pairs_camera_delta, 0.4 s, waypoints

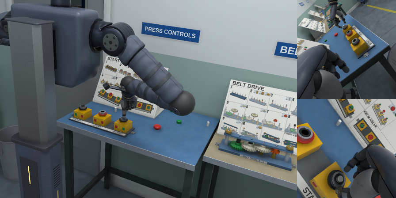R -120 78 1406, -10 93 35, 2 -35 94, 17, tips 15 24 125, 15 70 125, 6 42 72, -10 40 65, -21 38 59. L -567 -130 1598, 14 96 25, -85 -1 53, 19, tips 15 -23 125, 15 -70 125, 6 -43 74, -10 -41 66, -22 -39 59. Camera 700, 8 -92 -38

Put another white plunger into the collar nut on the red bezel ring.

R: position x=+4 y=-9 z=-3 grip=-1 thumb thumb_x=+0 thumb_y=+1 thumb_z=+0 index index_x=+0 index_y=+0 index_z=+0 middle middle_x=+0 middle_y=+1 middle_z=+1 ring ring_x=+0 ring_y=+0 ring_z=+0 little little_x=+0 little_y=+0 little_z=+0 | L: position x=+0 y=+0 z=+0 grip=+1 thumb thumb_x=+0 thumb_y=+0 thumb_z=+0 index index_x=+0 index_y=+1 index_z=+0 middle middle_x=+0 middle_y=+0 middle_z=+0 ring ring_x=+0 ring_y=+0 ring_z=-1 little little_x=+0 little_y=+0 little_z=-1
